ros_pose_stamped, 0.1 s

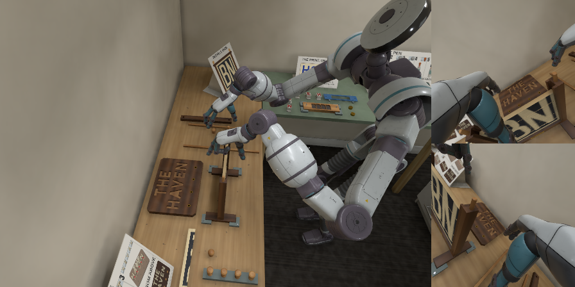R 718 -87 996, 0 -1 -100, 97 25 0, 119, tips 22 -14 152, 30 128 154, 6 126 155. L 729 192 1065, 4 -1 -100, -98 18 -4, 85, tips 21 14 152, 22 -130 153, 8 -54 93. Base. Camera 859 1012 1994, -7 -69 -72, -100 8 2
right_pose: {position: {x: 0.7183, y: -0.0873, z: 0.9955}, orientation: {x: 0.611, y: 0.792, z: -0.003, w: 0.002}}
right_gripper: {position: 0.1190}
right_thumb: {thumb_x: 0.0222, thumb_y: -0.0136, thumb_z: 0.1519}
right_index: {index_x: 0.0297, index_y: 0.1285, index_z: 0.1540}
right_middle: {middle_x: 0.0060, middle_y: 0.1265, middle_z: 0.1546}
left_pose: {position: {x: 0.7289, y: 0.1924, z: 1.0647}, orientation: {x: -0.642, y: 0.767, z: -0.016, w: 0.013}}
left_gripper: {position: 0.0850}
left_thumb: {thumb_x: 0.0211, thumb_y: 0.0136, thumb_z: 0.1519}
left_index: {index_x: 0.0221, index_y: -0.1295, index_z: 0.1528}
left_middle: {middle_x: 0.0081, middle_y: -0.0540, middle_z: 0.0930}
base: {forward: 0.0000, left: 0.0000, turn_left: 0.000}

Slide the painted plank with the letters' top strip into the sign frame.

right_gripper: {position: 0.1188}
right_thumb: {thumb_x: 0.0223, thumb_y: -0.0134, thumb_z: 0.1522}
right_index: {index_x: 0.0298, index_y: 0.1299, index_z: 0.1540}
right_middle: {middle_x: 0.0058, middle_y: 0.1301, middle_z: 0.1544}
left_pose: {position: {x: 0.7289, y: 0.1922, z: 1.0644}, orientation: {x: -0.642, y: 0.767, z: -0.016, w: 0.013}}
left_gripper: {position: 0.0848}
left_thumb: {thumb_x: 0.0213, thumb_y: 0.0137, thumb_z: 0.1520}
left_index: {index_x: 0.0219, index_y: -0.1297, index_z: 0.1531}
left_middle: {middle_x: 0.0081, middle_y: -0.0540, middle_z: 0.0928}
